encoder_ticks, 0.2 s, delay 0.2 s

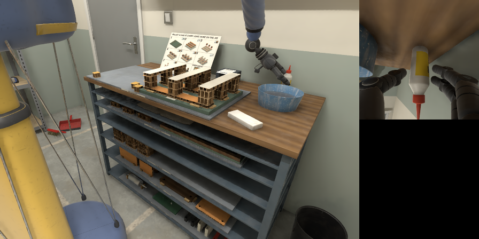R joints 68 64 -96 61 -64 -46 92, 703 -995 956, -3 -76 -65, 100 -6 2, 60, tips 0 -42 176, 15 41 178, -15 41 178. Torso joints 921. Base. Camera -487 -734 1267, 85 24 -46, 28 -96 1
2826,2773,955,2738,1324,1526,3098,60,0,-42,176,15,41,178,-15,41,178,921,0,0,2048

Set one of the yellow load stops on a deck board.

2838,2783,969,2775,1279,1507,3129,60,0,-42,176,15,41,178,-15,41,178,921,0,0,2048
